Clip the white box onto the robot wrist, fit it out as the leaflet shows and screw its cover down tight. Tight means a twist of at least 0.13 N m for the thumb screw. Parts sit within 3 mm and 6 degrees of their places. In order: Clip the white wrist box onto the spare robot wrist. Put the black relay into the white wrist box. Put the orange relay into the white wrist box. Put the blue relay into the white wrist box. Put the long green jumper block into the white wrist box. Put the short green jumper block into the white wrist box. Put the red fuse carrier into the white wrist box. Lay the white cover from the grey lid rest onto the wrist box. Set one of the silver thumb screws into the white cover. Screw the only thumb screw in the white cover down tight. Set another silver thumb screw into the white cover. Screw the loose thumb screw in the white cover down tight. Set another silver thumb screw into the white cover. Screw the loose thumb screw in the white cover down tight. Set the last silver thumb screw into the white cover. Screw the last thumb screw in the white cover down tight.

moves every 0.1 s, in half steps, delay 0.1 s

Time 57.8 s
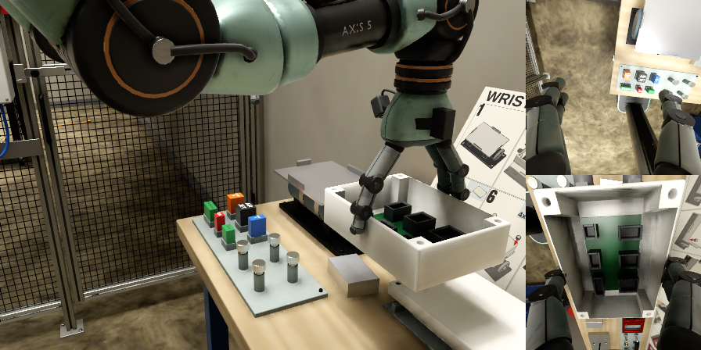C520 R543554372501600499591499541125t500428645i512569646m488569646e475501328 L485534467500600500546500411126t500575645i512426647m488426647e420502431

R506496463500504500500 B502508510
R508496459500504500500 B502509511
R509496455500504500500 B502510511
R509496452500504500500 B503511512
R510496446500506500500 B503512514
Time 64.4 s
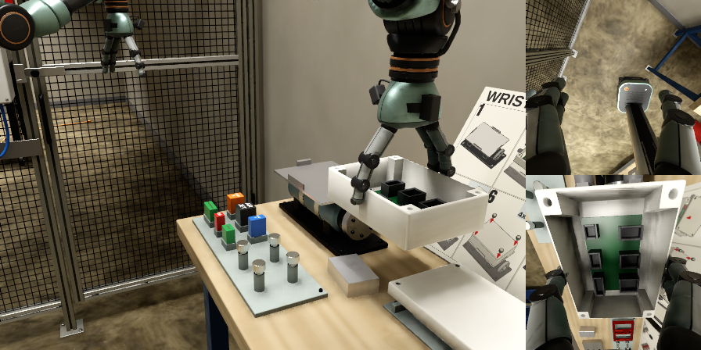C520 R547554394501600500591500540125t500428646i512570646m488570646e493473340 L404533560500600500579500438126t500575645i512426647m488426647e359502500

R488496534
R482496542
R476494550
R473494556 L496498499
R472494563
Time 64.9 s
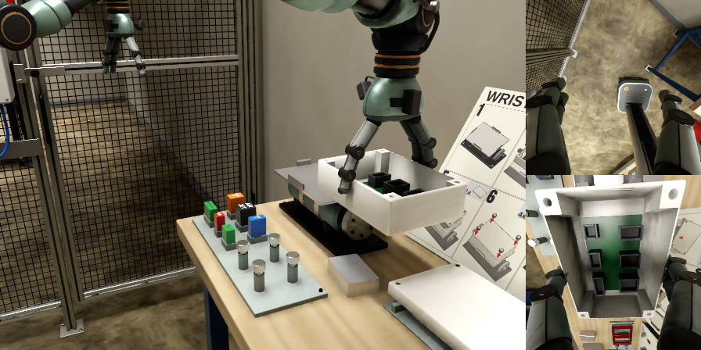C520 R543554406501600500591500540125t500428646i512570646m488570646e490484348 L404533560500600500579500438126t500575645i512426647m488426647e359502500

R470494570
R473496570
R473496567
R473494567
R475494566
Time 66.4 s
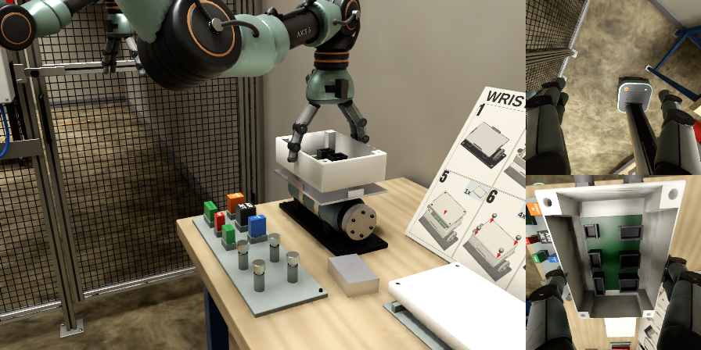C520 R529557446500600499591500540125t500428646i512570646m488570646e476506385 L404534561500600500579500438126t500575645i512426647m488426647e359502500

hold
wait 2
R499496499
R500498500497500500500
R500500500
R497500500
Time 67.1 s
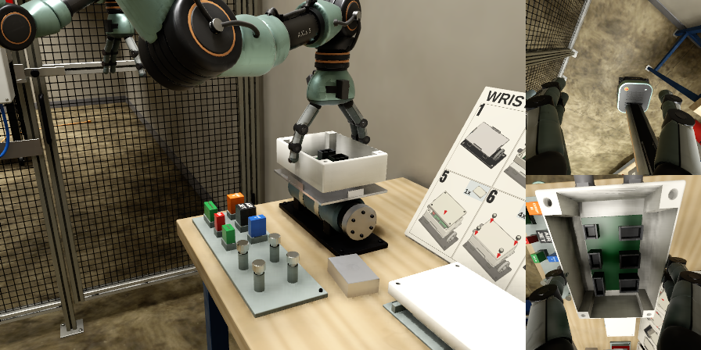C520 R529557446500600498592501540125t500428646i512570646m488570646e477506386 L404534561500600500579500438126t500575645i512426647m488426647e359502500

R497502497
R497502497
R497502497
R497502500
R497504500
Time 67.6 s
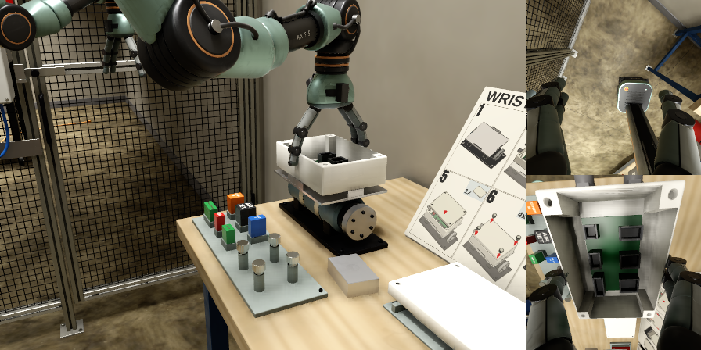C520 R529559446500600498592501540125t500428646i512570646m488570646e476506386 L404534561500600500579500438126t500575645i512426647m488426647e359502500

R499504499
R497504497
R499504496
R499506496
R499508496
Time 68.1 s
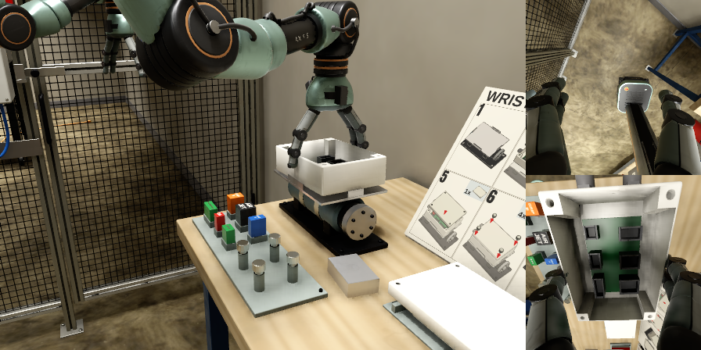C520 R529560446500600498592501540125t500428646i512570646m488570646e476506387 L403534561500600500579500438126t500575645i512426647m488426647e359502500

R500510494
R500496497
Rt500540506i500465504m500466504
hold
hold
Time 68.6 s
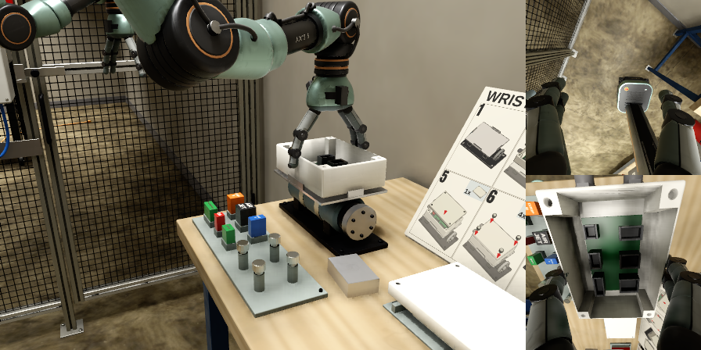C520 R529560446500600498592501540125t500428646i512570646m488570646e476507387 L404534561500600500579500438126t500575645i512426647m488426647e359502500

hold
hold
R497498497
R499506499
R499510499
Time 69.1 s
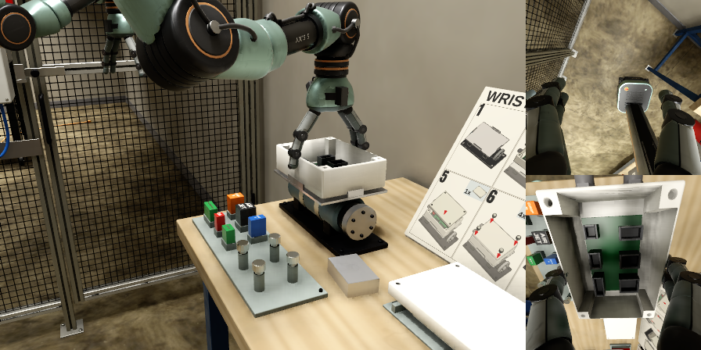C520 R529561446500600498591501540125t500428646i512570646m488570646e476507387 L404534561500600500579500438126t500575645i512426647m488426647e359502500

R497510497
R497512497
R497516497
R497518497
Rt500539506i500464504m500464504
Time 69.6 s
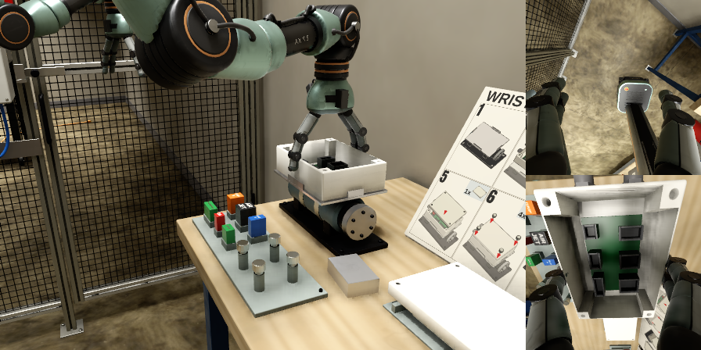C520 R529561446500600498591500540125t500428646i512570645m488570646e476506387 L403534561500600500579499438126t500575645i512426647m488426647e359502500

R497520497
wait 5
R497522497
hold
hold
R497516497
R497512497
R497508497
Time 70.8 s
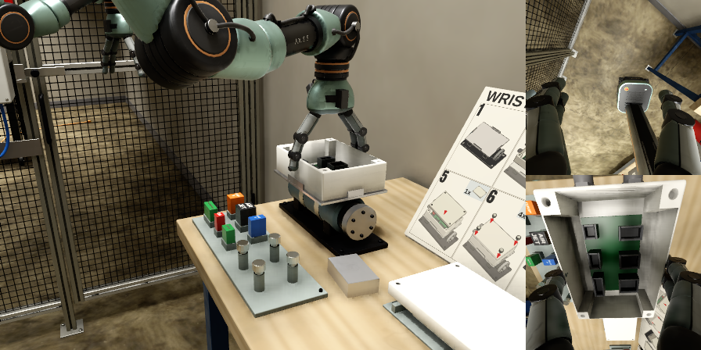C520 R529561446500600498591500540125t500428646i512570646m488570646e476506387 L403534561500600500579499438126t500575645i512426647m488426647e359502500

R497504497
R497502497
R497500497
hold
hold
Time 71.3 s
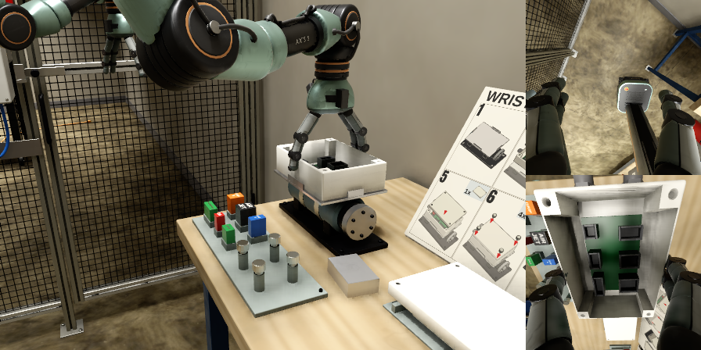C520 R529561446500600498591501540125t500428646i512570646m488570646e476507387 L404534561500600500579500438126t500575645i512426647m488426647e359502500

hold
R497496497
R497494497
R499492499500500500500
R499490499
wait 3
R496494499
hold
hold
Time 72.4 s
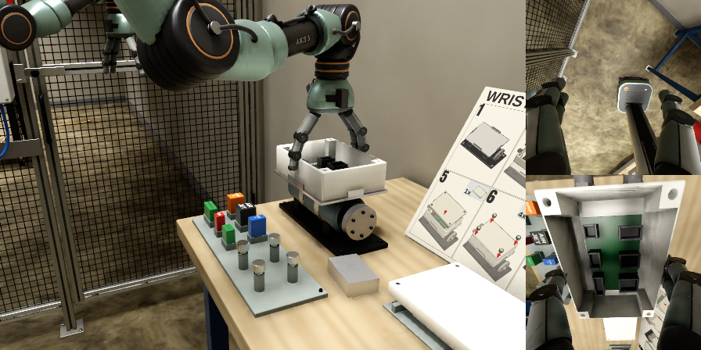C520 R529561446500600498591501540125t500428646i512570646m488570646e476507387 L404534561500600500579500438126t500575645i512426647m488426647e359502500

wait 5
R496496499t500527506i500475504m500475504
Rt500508502i500493502m500493502
Rt500499500i500501500m500501500
Rt500498500i500502500m500502500
Rt500497499i500503500m500503500
Rt500497499i500504501m500504501
R499498499t500487492i500513494m500513494
Rt500489494i500511495m500511495
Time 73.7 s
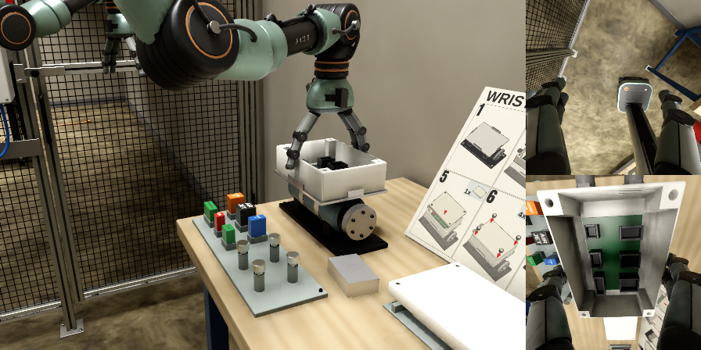C520 R529561446500600498591501540126t500421643i512578644m488578644e476507387 L404534561500600500579500438126t500575645i512426647m488426647e359502500

Rt500494496i500507496m500507496
Ri500502499m500502499
Ri500499500
Rm500499500
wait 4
R499496499
R499490499
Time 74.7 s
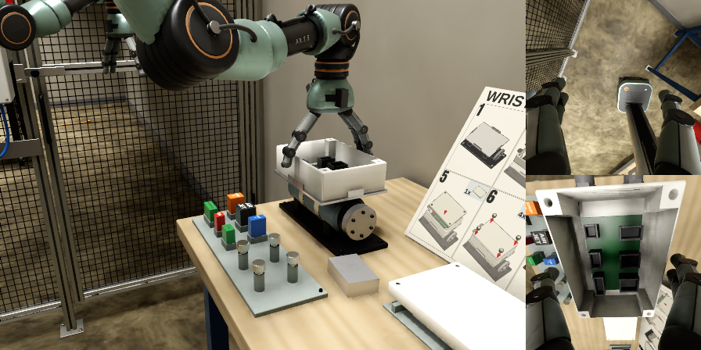C520 R529561446500600498591501540126t500415639i512584641m488584641e476507387 L404534561500600500579500438126t500575645i512426647m488426647e359502500

R499484499
R497476497
R496470499
R490468498
R486468500501500499500
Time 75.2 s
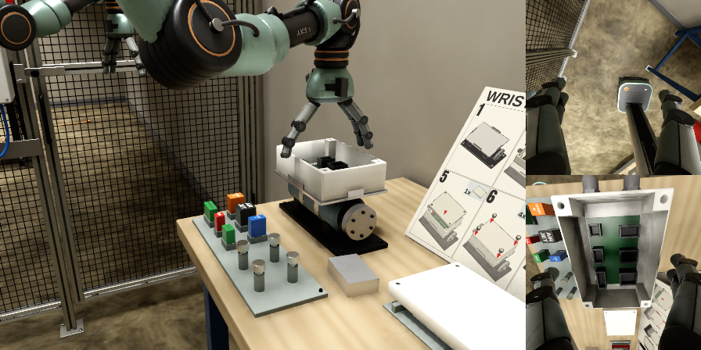C520 R528554446500600498591501540126t500415639i512584641m488584641e477506386 L404534561500600500579500438126t500575645i512426647m488426647e359502500

R482474498
R482478498
R484484498503500500500
R489490500
R493496498500500500500
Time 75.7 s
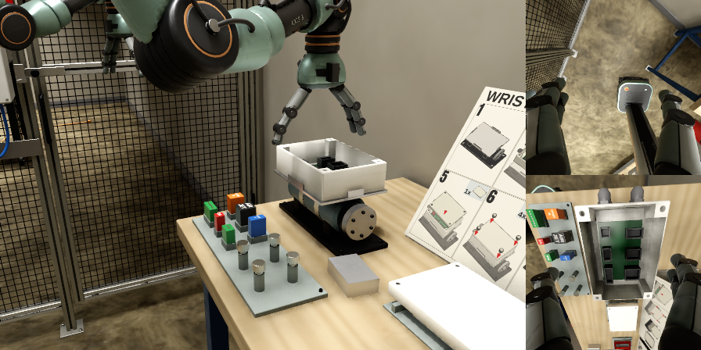C520 R524550446501600500592499540126t500415639i512584641m488584641e476506383 L404534561500600500579500438126t500575645i512426647m488426647e359502500

R496498499
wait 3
Rt500502502i500499501m500499501
Rt500505504i500495503m500495503
Rt500508505i500492505m500492505
Rt500508505i500491505m500491505
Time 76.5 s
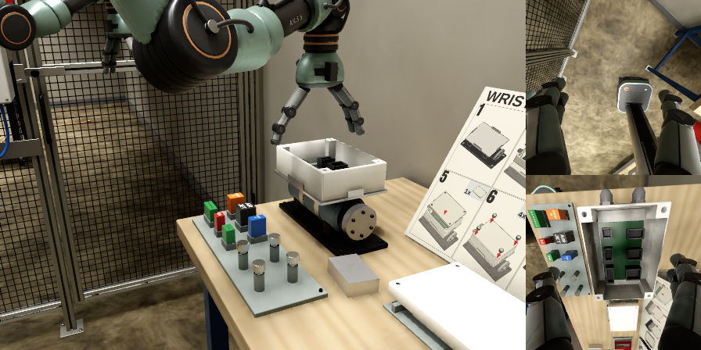C520 R524550446501600500592499540126t500418641i512582642m488582642e476507383 L404534561500600500579500438126t500575645i512426647m488426647e359502500

Rt500506503
hold
hold
hold
R492498497t500505500i500494500m500494500
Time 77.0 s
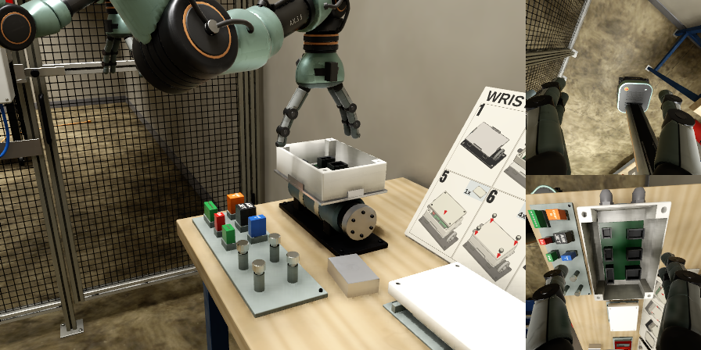C520 R524550446501600500592499540126t500425645i512574646m488574646e476507383 L404534561500600500579500438126t500575645i512426647m488426647e359502500

R480498494t500512500i500488500m500488500
R465500489i500488500m500488500
R452502488t500510500i500489500m500489500
R441502485t500507500i500489500m500489500
R434502483t500506500i500488500m500489500
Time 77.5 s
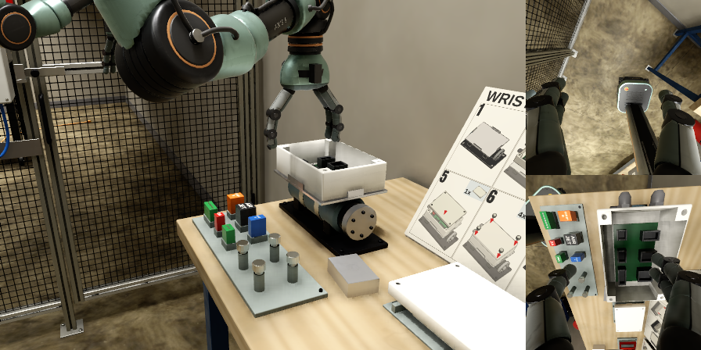C520 R514550443501600500591499540101t500440646i512558647m488558647e469509379 L404534561500600500579500438126t500575645i512426647m488426647e359502500

R431504483t500505500i500489500m500489500
R431506483t500506500i500489500m500489500
R437512486t500507500i500488500m500488500
R444522490t500508500i500488500m500488500
R453538492t500509500i500488500m500488500
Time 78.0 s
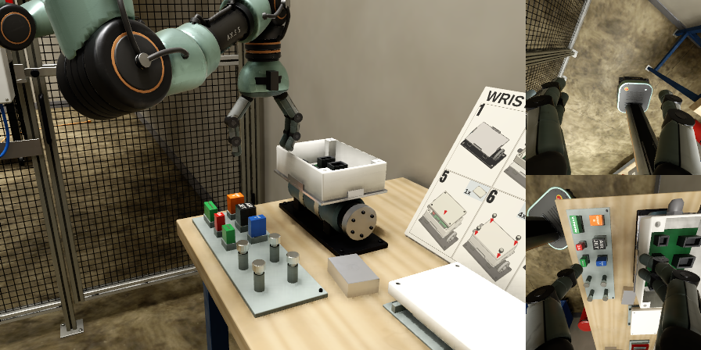C520 R496554439501600500592499540074t500449646i512540647m488541647e454514374 L404534561500600500579500438126t500575645i512426647m488426647e359502500

R463550494t500509500i500490500m500489500
R472560494t500509500i500495500m500495500
R480562494t500509500i500496500m500496500
R489560494t500511500
R494550497t500503499i500495499m500495499
